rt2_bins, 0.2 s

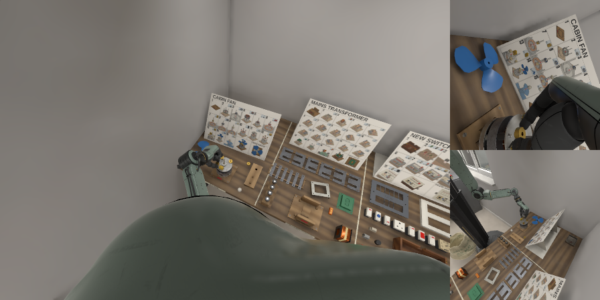R 570 -123 121, -20 -39 -90, 89 -46 0, 6, tips 20 39 149, 21 75 151, 8 53 78, -13 51 70. Base. Head -17 57. Camera 97 -21 1001, 52 -16 -84, -30 -95 0

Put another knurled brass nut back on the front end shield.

0 126 130 124 128 128 128 255 128 128 128 128 128 128 128 128 128 128 128 128 128 128 128 128 128
